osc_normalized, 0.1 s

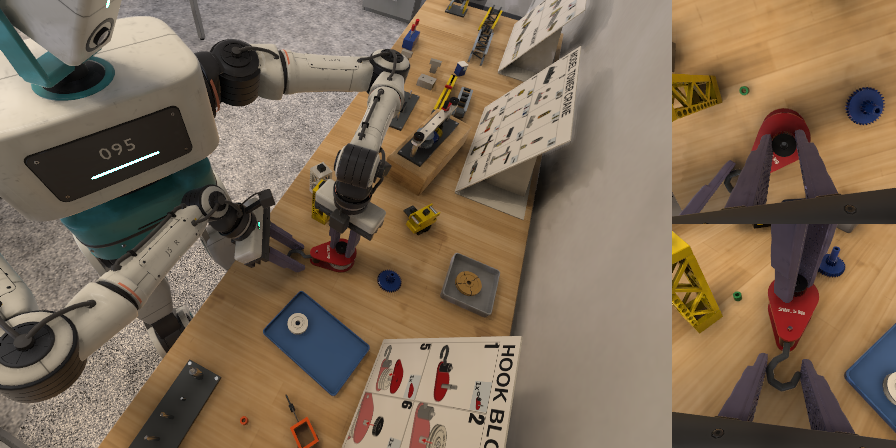R 297 207 19, 33 51 -80, 84 -54 0, 42. L 350 292 59, 0 0 -100, 95 31 0, 29. Base. Camera 617 3 725, -40 39 -83, 61 79 8

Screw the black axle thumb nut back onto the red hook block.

[0.000, 0.000, 0.000, 0.000, 0.000, 0.000, 0.46, 0.000, 0.000, 0.000, 0.000, 0.000, -0.192, 0.61, 0.000, 0.000, 0.000]
